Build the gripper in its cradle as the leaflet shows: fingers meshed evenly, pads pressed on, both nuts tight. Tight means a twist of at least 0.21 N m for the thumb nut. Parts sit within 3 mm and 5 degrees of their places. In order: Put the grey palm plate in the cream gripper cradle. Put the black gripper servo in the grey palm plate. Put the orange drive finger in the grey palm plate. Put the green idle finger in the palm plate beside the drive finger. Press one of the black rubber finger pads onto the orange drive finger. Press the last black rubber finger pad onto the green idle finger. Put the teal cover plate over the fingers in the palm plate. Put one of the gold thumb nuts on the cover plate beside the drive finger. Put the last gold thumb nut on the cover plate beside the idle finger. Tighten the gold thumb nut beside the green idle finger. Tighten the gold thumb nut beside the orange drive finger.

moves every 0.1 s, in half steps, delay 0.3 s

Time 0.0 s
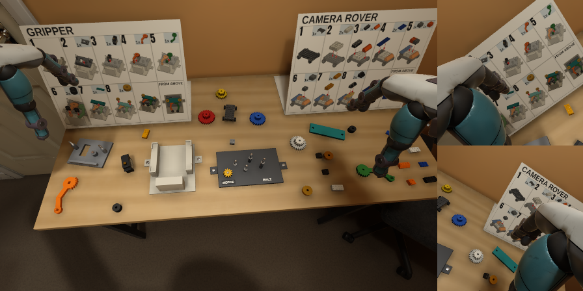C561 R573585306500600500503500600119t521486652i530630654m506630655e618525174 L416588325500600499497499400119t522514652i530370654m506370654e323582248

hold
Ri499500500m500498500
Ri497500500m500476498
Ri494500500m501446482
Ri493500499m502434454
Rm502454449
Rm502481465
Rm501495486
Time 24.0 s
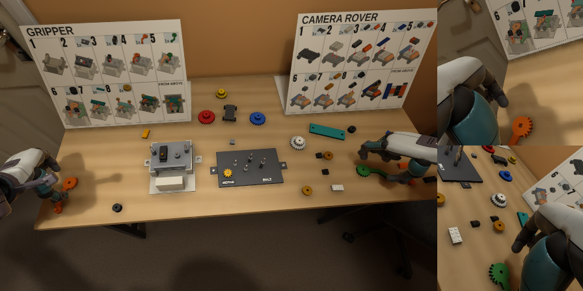C561 R612635311499600501434498575041t521515649i522599649m508554593e631566182 L395636299499600501552502415041t521485649i522401648m508446593e305591226

R498538507500502500500t501505491i501496495 L495538506t501495492i501504496e499508496
R501528502t500504495i500496498 L499528503t500496496i500504499e499504498
R500518500t500504498i500496499 L500520500t500497499i500505500e499506498
R500510500i500495500 Lt501497500i501505500
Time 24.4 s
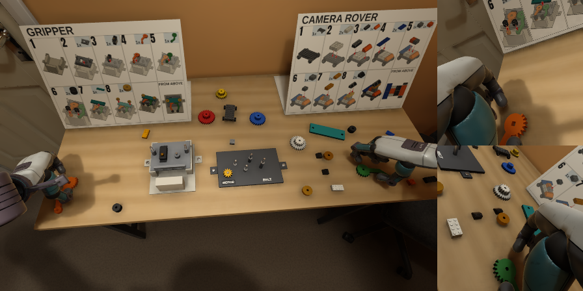C561 R611645313499600501435499576031t524522636i525593636m508554593e630566186 L393646302499600501553501415030t524478636i525408636m508446593e305594225

Rt500502500i500495500 Li501505500
Rt500503500i500495500 Li501505500
Rt500504500i500495500 L500500500t500495500i501505500
Rt500504500i500495500 Li500505500
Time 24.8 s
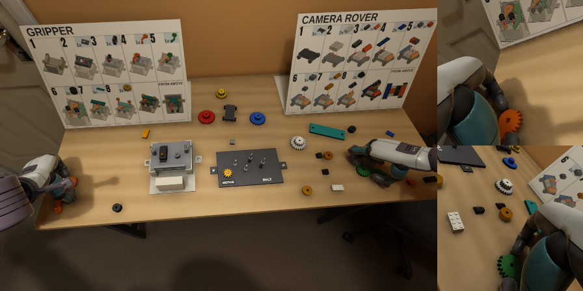C561 R611648314499600501435498576024t524527633i525587635m508554593e630566187 L393649302499600501553501415024t524474634i525414635m508446593e305595225

Rt500504500i500495500 Lt499495499i500505500
Rt500499500i500499500 Lt500499499i500502499
Rt501502499i501496498m500500499 Lt500496498i501505497m500500498
Rt501506498i501494497m500499496 Lt501493497i502508496m500501496
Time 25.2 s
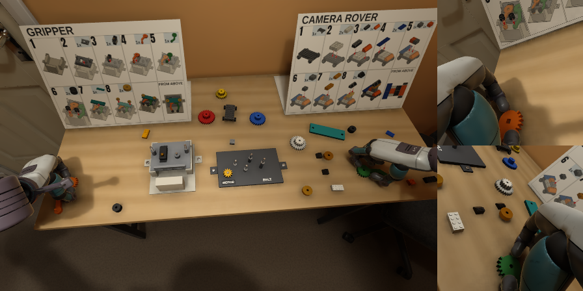C561 R611648314499600501435498576018t524530633i526582636m508554593e630566187 L393649302499600501553502415018t525470634i526418636m508446593e305595225

Rt501508497i502492496 Lt500492497
Rt500507497m501500496 Li502510496m500500496
Rt500508497i502489496m501500496 Lm500500496
R500498500m500500496 L500498500m500500496
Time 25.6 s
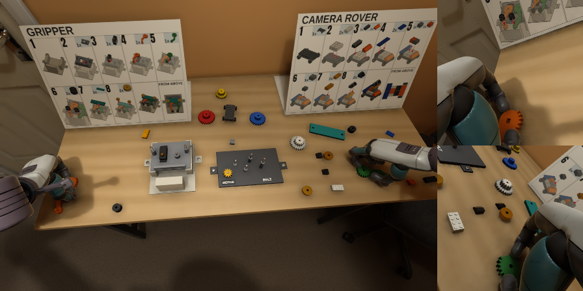C561 R611648314499600501435499576017t525531634i526582636m508554590e630566187 L393649302499600501553502415017t525470634i526418636m508446590e305595225

R500486500m500500496 L500486500m500500496
R500466500 L500468500
R496440499m500500496 L502442499m500500496
R489422499 L504422501
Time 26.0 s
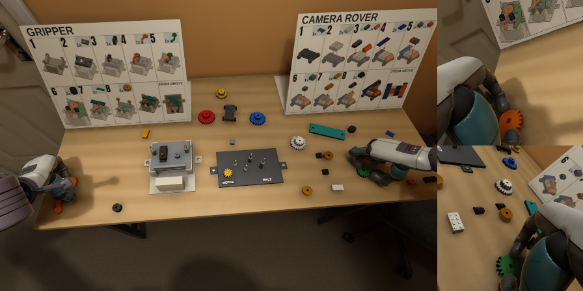C561 R611648314499600501435499576017t525531634i526582636m509554585e630566187 L393649302499600501553501415017t525470634i526418636m508447585e305595225

R465424501 L520422504500498500500m500499497e515472529
R437438501500498500500m500501498 L540436508e530474549
R406454500 L571454518500496500500e556486579
R385466500 L596470525500494500500m500499499e579480599
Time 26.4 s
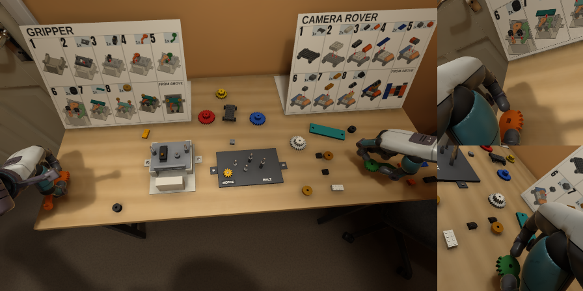C561 R610634313499600502435498576017t525531634i526582636m509554581e630565185 L394635302499600502553502415017t525469634i526418636m509446581e305592226

R372472500498498501500m500501499 L613480527498494501500e592444605
R370476499 L622486527498494501500e601408601
R371478496500498500500 L623490526500494500500e605390589
R372476498 L623488524500494500500e616380577
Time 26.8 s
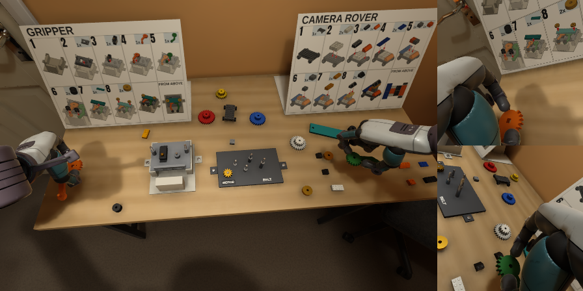C561 R588624313500600501435499576017t525531634i526582636m509555579e629560185 L411626306500600502556502417018t525469634i526418636m508445579e316587241

R370476499501498502500 L621488525500494500500e625382564
R370474499 L617488526502494499500e622414554
R372476498501498502500 L606498525502494499500e617444545
R376478499 L593508521499494498500e603460535
